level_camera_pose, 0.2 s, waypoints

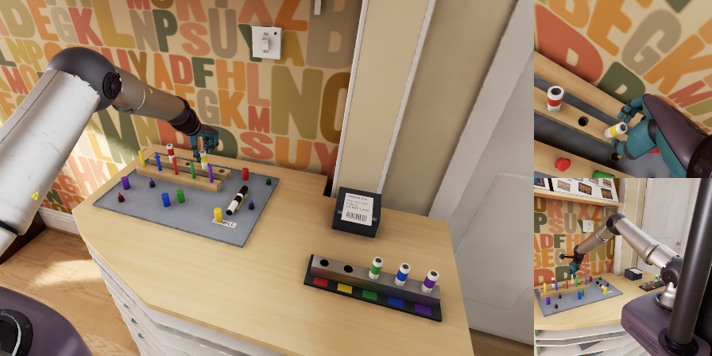R -212 560 894, 0 100 1, 41 -1 91, 38, tips 15 20 124, 23 74 125, 6 73 125, -10 40 66, -22 39 59. Base. Camera 643, 0 59 80, 100 0 0
R447640474500600501541499591038t500500500i500500500m500500500r500500500l500500500 B500500500

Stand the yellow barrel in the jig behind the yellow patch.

R447640474500600501541499591030t500505500i500496500m500496501r500500499
